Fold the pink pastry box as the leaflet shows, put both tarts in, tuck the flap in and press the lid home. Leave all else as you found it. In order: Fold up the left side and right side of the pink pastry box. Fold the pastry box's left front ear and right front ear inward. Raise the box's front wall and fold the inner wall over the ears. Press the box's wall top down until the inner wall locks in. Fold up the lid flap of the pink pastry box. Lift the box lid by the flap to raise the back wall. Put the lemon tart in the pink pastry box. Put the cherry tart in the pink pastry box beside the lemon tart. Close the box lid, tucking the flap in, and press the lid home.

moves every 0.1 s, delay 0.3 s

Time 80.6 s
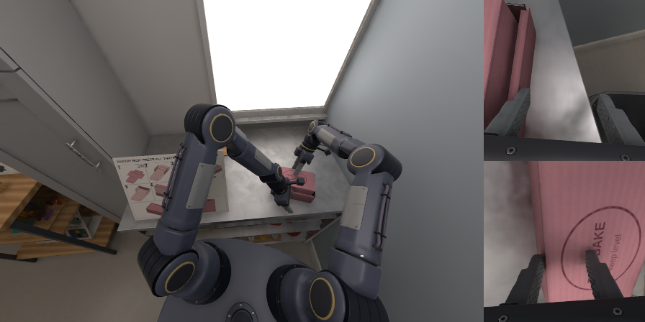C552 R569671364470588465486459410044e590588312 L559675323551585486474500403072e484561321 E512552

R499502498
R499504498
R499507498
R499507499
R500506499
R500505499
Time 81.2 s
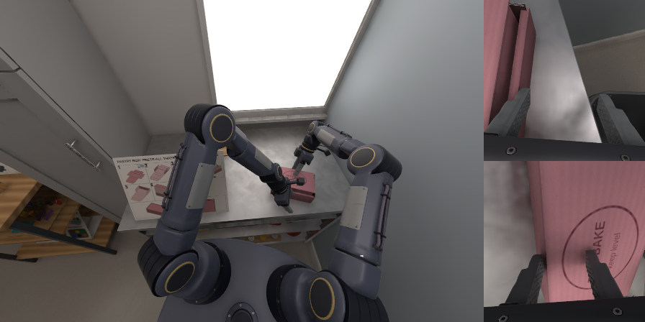C552 R569672364469588465486459410044e590589313 L559675324551585486474500403072e484561321 E512552

R500506499
hold
hold
R500503500 L498499497
R500499500502500499500 L496498495500500501500
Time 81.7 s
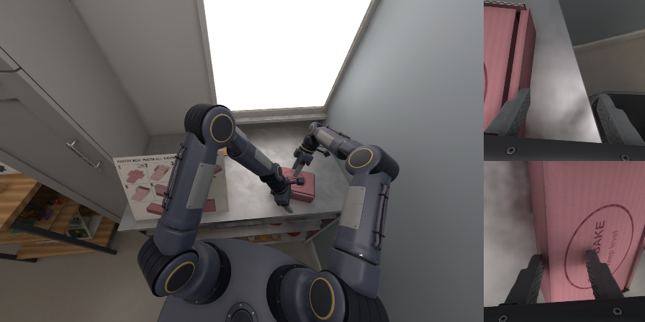C552 R569673364469588464486458410045e590590313 L559675324551585486474500403072e484561321 E512552

R501492502504501499500 L488494495501501503500
R502483502505501498500 L478488498503503505500
R506475499508501496500 L466482504504504508500
R510471495510501494500 L458477510505505511500
R518468491513502492500 L453474513506506513500
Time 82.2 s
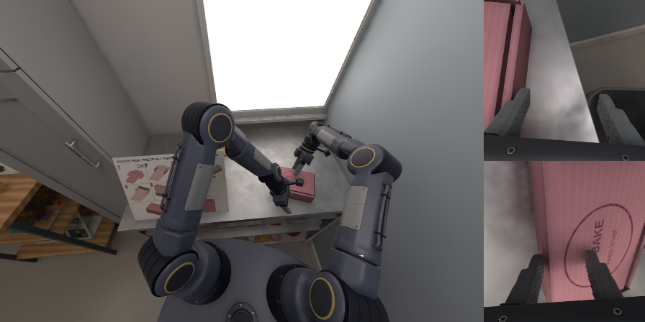C552 R569670364470590467484461409044e590586311 L554672322548587487472500404072e483557317 E512552

R522467487515503490500 L453473515506506514500
R523467485516503490500 L454474515506506513500
R521470486514503490500 L458477514505505512500
R515478490510502492500 L468483511504504509500
R509486494507501495500 L479488508503503507500
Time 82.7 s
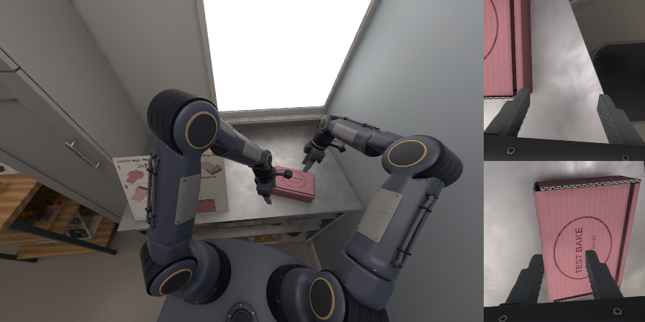C552 R579654360484598491477488404044e594563294 L530659330527596492462503408072e477543300 E512552

R504494497 L489494503
hold
R500499499
hold
hold
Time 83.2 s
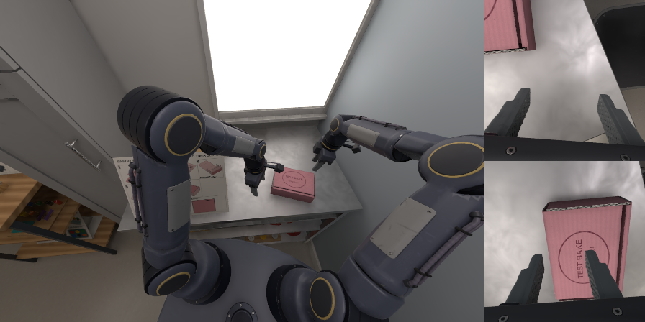C552 R584648357492600502474500403044e594555285 L521654333517598496458503409072e474540295 E512552

hold
R499499499
hold
hold
hold
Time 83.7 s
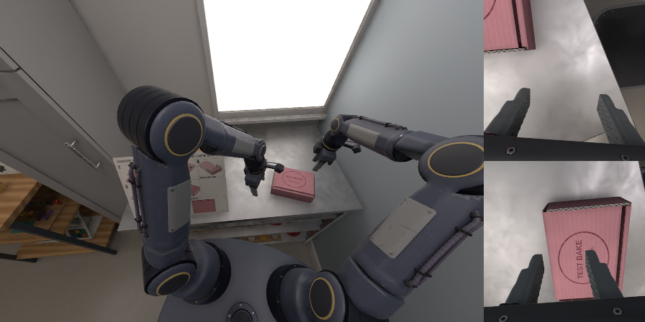C552 R584648357492600502474500403044e594555285 L521654333517598496458503409072e474540295 E512552

hold
hold
hold
hold
hold
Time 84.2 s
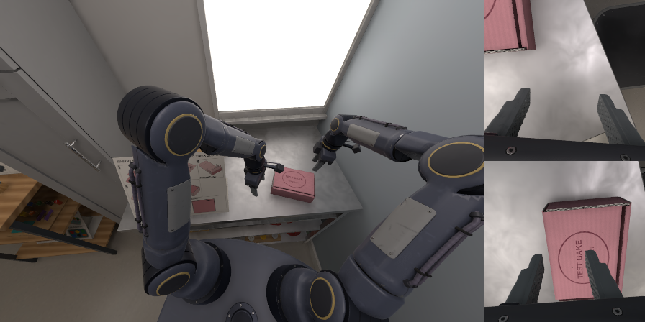C552 R584648357492600502474500403044e594555285 L521654333517598496458503409072e474540295 E512552

done
